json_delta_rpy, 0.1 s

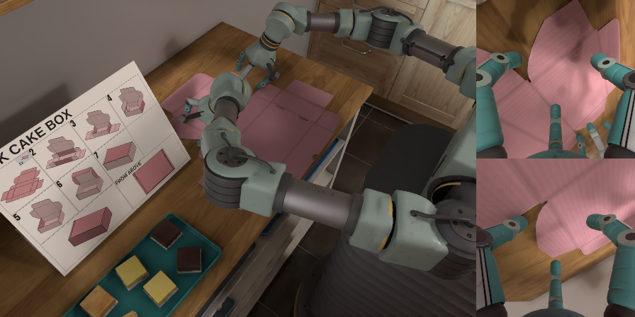R 703 -144 894, 34 22 -91, 77 49 41, 87, tips 0 -49 146, 46 26 147, -46 27 147. L 684 86 896, 51 -11 -85, 86 11 50, 100, tips 0 58 147, 51 -26 146, -51 -29 147. Base. Camera 155 632 1686, 37 -50 -78, -80 -60 1

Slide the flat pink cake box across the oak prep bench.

{"right": {"position": {"x": -3.4, "y": -0.6, "z": -0.1}, "grip": 0.65, "thumb": {"thumb_x": 0.0, "thumb_y": -1.7, "thumb_z": 0.4}}, "left": {"position": {"x": -1.6, "y": -0.3, "z": 0.4}, "grip": 0.71}}
